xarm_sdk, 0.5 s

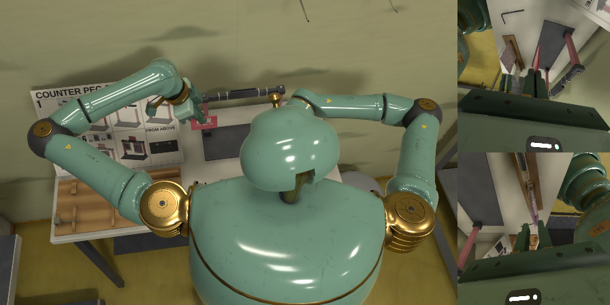R 345 6 175, -20 31 -93, -86 -51 1, 18. L 400 210 271, 8 -41 -91, 98 19 -1, 2. Base. Camera -277 90 1232, 51 3 -86, 6 -100 0
right.set_servo_cartesian([344.5, 5.6, 174.5, 179.6, 21.7, -59.2])
right.set_gripper_position(136)
left.set_servo_cartesian([399.6, 209.5, 271.3, -179.6, 24.9, 101.4])
left.set_gripper_position(15)
base.move(0.0, 0.0, 0.0)

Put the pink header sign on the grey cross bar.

right.set_servo_cartesian([344.4, 5.6, 174.7, 179.5, 21.6, -59.2])
left.set_servo_cartesian([467.8, 143.5, 292.4, -180.0, 25.1, 101.3])
left.set_gripper_position(4)
base.move(-0.1, 0.1, 0.0)
